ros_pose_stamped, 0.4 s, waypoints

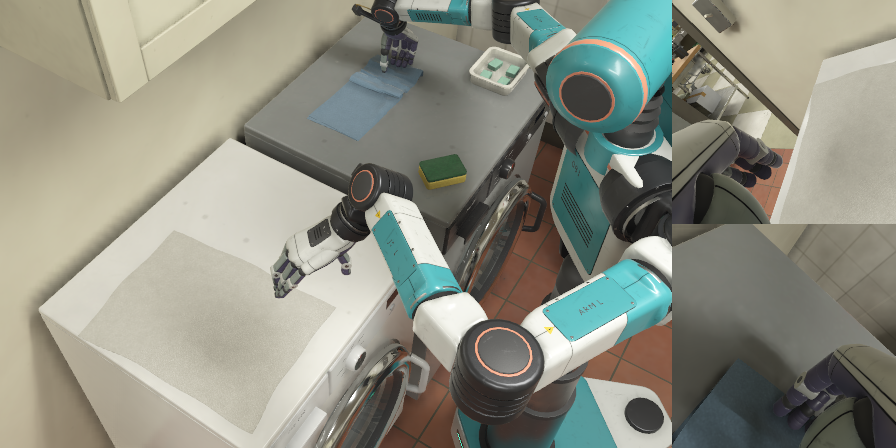R 183 -792 23, 18 18 -97, -67 -70 -26, 42, tips 15 19 122, 21 77 124, 4 76 123, -13 76 120, -28 78 107. L 521 0 239, 0 0 -100, -100 0 0, 93, tips 15 10 122, 21 -103 119, 4 -105 123, -13 -106 119, -28 -102 98. Camera 613 713 1207, -12 -64 -76, -98 19 0
right_pose: {position: {x: 0.1829, y: -0.7921, z: 0.0234}, orientation: {x: -0.920, y: 0.371, z: -0.049, w: 0.119}}
right_gripper: {position: 0.0419}
right_thumb: {thumb_x: 0.0151, thumb_y: 0.0193, thumb_z: 0.1222}
right_index: {index_x: 0.0213, index_y: 0.0768, index_z: 0.1236}
right_middle: {middle_x: 0.0041, middle_y: 0.0756, middle_z: 0.1232}
right_ring: {ring_x: -0.0127, ring_y: 0.0763, ring_z: 0.1197}
right_little: {little_x: -0.0276, little_y: 0.0783, little_z: 0.1071}
left_pose: {position: {x: 0.5207, y: -0.0005, z: 0.2389}, orientation: {x: 0.708, y: -0.707, z: 0.000, w: 0.001}}
left_gripper: {position: 0.0931}
left_thumb: {thumb_x: 0.0150, thumb_y: 0.0097, thumb_z: 0.1220}
left_index: {index_x: 0.0212, index_y: -0.1034, index_z: 0.1190}
left_middle: {middle_x: 0.0040, middle_y: -0.1050, middle_z: 0.1229}
left_ring: {ring_x: -0.0125, ring_y: -0.1056, ring_z: 0.1194}
left_little: {little_x: -0.0284, little_y: -0.1015, little_z: 0.0984}

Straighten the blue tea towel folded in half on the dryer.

right_pose: {position: {x: 0.1483, y: -0.8211, z: 0.0208}, orientation: {x: -0.921, y: 0.372, z: -0.044, w: 0.107}}
right_gripper: {position: 0.0450}
right_thumb: {thumb_x: 0.0151, thumb_y: 0.0194, thumb_z: 0.1221}
right_index: {index_x: 0.0206, index_y: 0.0782, index_z: 0.1220}
right_middle: {middle_x: 0.0041, middle_y: 0.0809, middle_z: 0.1233}
right_ring: {ring_x: -0.0131, ring_y: 0.0758, ring_z: 0.1196}
right_little: {little_x: -0.0276, little_y: 0.0785, little_z: 0.1072}
left_pose: {position: {x: 0.5207, y: -0.0011, z: 0.2389}, orientation: {x: 0.708, y: -0.707, z: 0.000, w: 0.000}}
